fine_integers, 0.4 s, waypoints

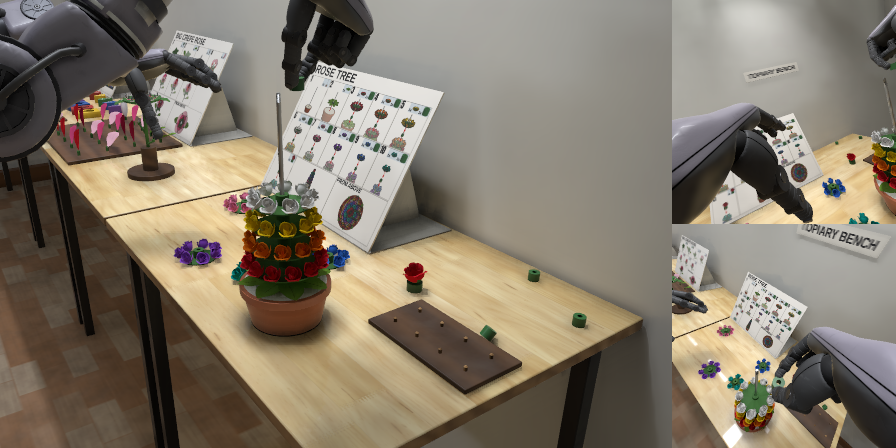R 491 -196 346, -21 30 -93, 92 37 -9, 3, tips 15 33 124, 21 58 125, 5 45 63, -12 43 56, -28 40 51. L 462 115 257, 45 -49 -75, -82 11 -56, 96, tips 15 12 123, 26 -105 124, 5 -106 125, -16 -106 122, -40 -102 103. Base. Camera 123 -820 468, 51 77 -39, 83 -56 0
49062,-19603,34645,-15785,-22875,-1865,311,1456,3333,12395,2144,5833,12512,500,4457,6293,-1175,4268,5598,-2766,3977,5097,46226,11484,25656,-17425,22887,-10899,9600,1505,1203,12307,2592,-10547,12442,500,-10624,12529,-1612,-10634,12168,-3973,-10205,10317,0,0,0

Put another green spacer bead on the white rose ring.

49304,-15547,35014,-15749,-22877,-1836,0,1742,4227,12190,2145,5052,12235,500,4530,6214,-1165,4272,5590,-2762,4056,5102,46198,11496,25656,-17423,22905,-10907,9600,1500,1194,12310,2591,-10540,12445,500,-10616,12531,-1611,-10632,12169,-3972,-10201,10319,21,-4,0
